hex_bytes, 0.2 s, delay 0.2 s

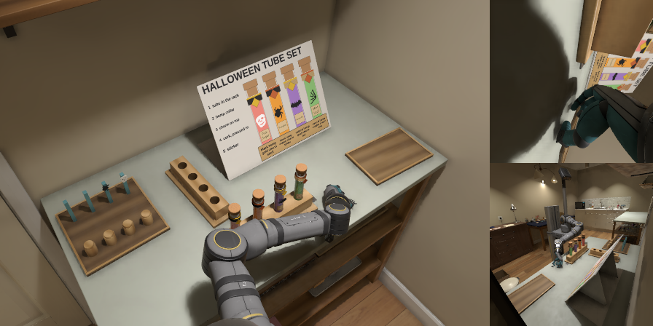R 294 956 735, 69 60 40, -50 0 87, 14, tips 14 21 91, 14 58 91, 5 36 62. Base. Camera 960, 0 74 67, 100 0 0

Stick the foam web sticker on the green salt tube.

7D77F679280D83881DD34800800800800800800800800800800800800
